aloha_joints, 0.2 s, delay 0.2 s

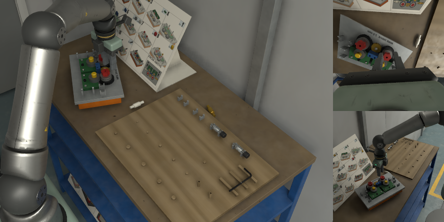R joints -38 34 0 83 0 62 30, 504 357 120, 1 1 -100, 13 -99 -1, 30. Torso joints 510. Base. Camera -39 -680 1040, 43 56 -71, 80 -60 0
[-0.659, 0.598, -0.004, 1.443, 0.003, 1.089, 0.523, 0.27, 0.510, 0.000, 0.000, 0.000]

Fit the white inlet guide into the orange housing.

[-0.539, 0.519, -0.051, 1.602, 0.028, 1.019, 0.490, 0.27, 0.510, 0.000, 0.000, 0.000]
